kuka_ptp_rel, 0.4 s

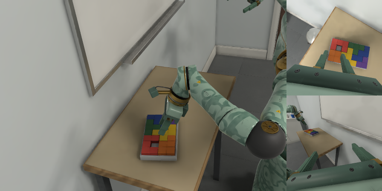R joints 2 51 55 122 -89 93 -78, 428 -377 1017, 60 75 -28, 80 -55 26, 110. L joints 91 88 -67 125 102 -102 -92, 491 439 895, 39 18 -90, 34 -94 -5, 41. Torso joints 174. Base. Camera 147 1124 1600, 41 -69 -59, -90 -43 -11

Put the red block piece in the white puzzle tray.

R: PTP_REL {A1 -0.02, A2 -0.02, A3 0.07, A4 0.04, A5 0.01, A6 0.03, A7 0.01}
L: PTP_REL {A1 2.74, A2 0.43, A3 2.89, A4 3.26, A5 7.17, A6 -8.14, A7 5.66}
